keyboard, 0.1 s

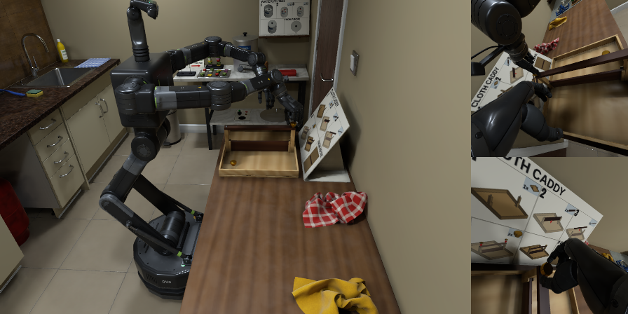R 237 669 1329, 0 100 0, 84 0 -55, 20, tips 14 23 125, 15 71 126, 7 45 69, -10 41 62, -22 40 56. L 118 643 1501, 0 100 0, -45 0 89, 69, tips 15 -5 125, 24 -89 125, 6 -89 125, -10 -41 66, -22 -39 60. Base. Camera 833, -2 54 84, 100 4 0

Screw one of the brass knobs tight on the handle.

R> x5 thumb -6 4 0 index 7 -4 0
